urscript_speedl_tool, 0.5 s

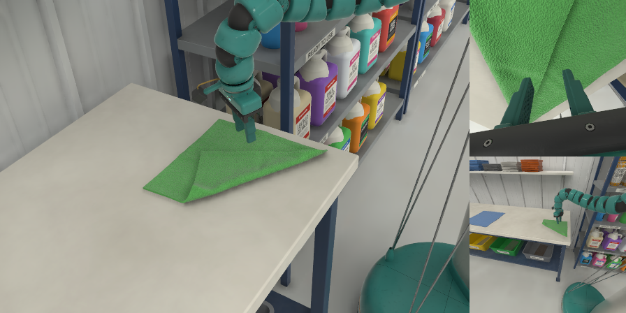R -13 696 967, 8 99 11, -48 -6 88, 38. Camera 769, -3 62 78, 100 5 0

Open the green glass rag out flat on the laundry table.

speedl(in_tool([0.119, 0.085, -0.009, 0.05, 0.17, 0.61]), a=5)
rq_move(167)
